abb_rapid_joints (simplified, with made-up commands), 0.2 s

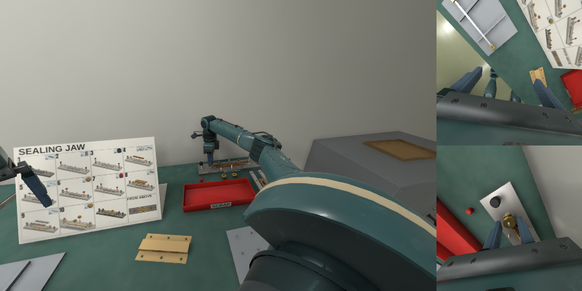R joints 71 58 -61 53 74 -94 -41, 515 -543 889, -1 0 -100, 55 -84 0, 32. L joints 112 17 -92 80 -70 98 -116, 479 43 1088, 0 0 -100, 0 -100 0, 110. Torso joints 359. Base. Head -51 28. Camera 86 -71 1315, 55 -69 -47, -78 -63 0
T_ROB_R: MoveAbsJ [71.0,57.7,-61.5,52.6,74.2,-94.2,-41.3], v10, fine, tool0;
T_ROB_R: g_MoveTo 32.4;
T_ROB_L: MoveAbsJ [112.3,17.0,-92.4,79.6,-69.7,97.9,-116.4], v10, fine, tool0;
T_ROB_L: g_MoveTo 110.0;
Set_torso [358.5];
Set_base [0.0,0.0,0.0];
Set_head [-51.3,27.7];

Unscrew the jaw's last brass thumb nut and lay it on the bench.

T_ROB_R: MoveAbsJ [69.5,57.5,-58.8,53.1,72.7,-94.6,-12.8], v60, fine, tool0;
Set_base [-0.1,0.1,0.0];
